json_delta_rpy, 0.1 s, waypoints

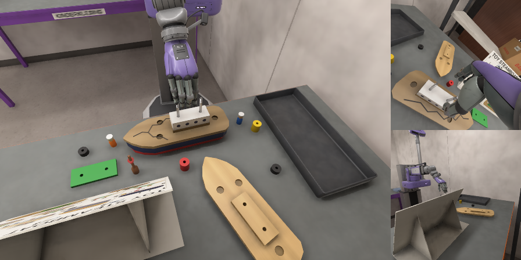R 675 -22 197, 0 -1 -100, 99 13 0, 68, tips 15 6 122, 21 89 123, 4 90 123, -13 90 119, -28 90 104. Base. Camera 1102 -79 574, -61 11 -79, 17 99 1

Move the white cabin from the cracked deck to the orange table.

{"arm": {"position": {"x": -1.2, "y": 3.8, "z": -8.8}, "rotation": {"roll": 0.3, "pitch": 0.1, "yaw": 0.1}, "thumb": {"thumb_x": 0.1, "thumb_y": -0.1, "thumb_z": 0.0}, "index": {"index_x": -0.1, "index_y": 0.0, "index_z": 0.3}, "middle": {"middle_x": 0.0, "middle_y": -0.2, "middle_z": 0.0}, "ring": {"ring_x": 0.0, "ring_y": -0.2, "ring_z": 0.0}, "little": {"little_x": 0.0, "little_y": 0.0, "little_z": 0.2}}, "base": {"forward": 0.4, "left": -0.3, "turn_left": 0.0}}
